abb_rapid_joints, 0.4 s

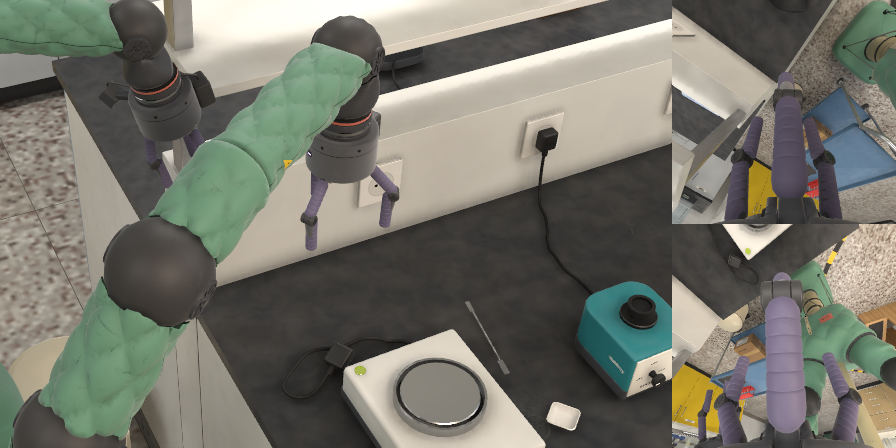R joints -34 26 6 67 -17 93 35, 495 11 457, 0 0 -100, 0 -100 0, 102. L joints -11 -16 9 112 -26 67 -12, 394 246 406, 26 3 -97, -47 -87 -16, 57. Torso joints 267. Camera -19 -892 1351, 37 66 -65, 89 -46 4
T_ROB_R: MoveAbsJ [-34.0,25.5,5.7,67.2,-16.6,93.0,34.8], vmax, fine, tool0;
T_ROB_R: g_MoveTo 101.9;
T_ROB_L: MoveAbsJ [-11.3,-16.4,8.6,111.7,-26.3,66.9,-12.2], vmax, fine, tool0;
T_ROB_L: g_MoveTo 57.2;
Set_torso [267.5];

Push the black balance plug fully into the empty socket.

T_ROB_R: g_MoveTo 102.0;
T_ROB_L: MoveAbsJ [-12.1,-13.8,14.0,115.6,-30.4,49.7,-16.5], vmax, fine, tool0;
